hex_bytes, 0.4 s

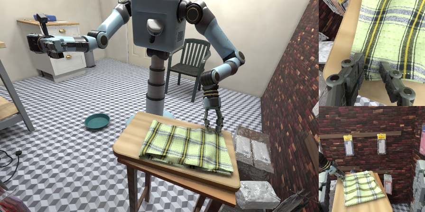R -291 133 554, 87 -9 -49, -49 1 -87, 104. L 267 426 497, 12 80 -59, -99 15 1, 23. Camera 1174, 4 54 84, 100 -7 0

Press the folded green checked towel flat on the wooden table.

8008008008008008000007FF8257FC79781C7E7B40
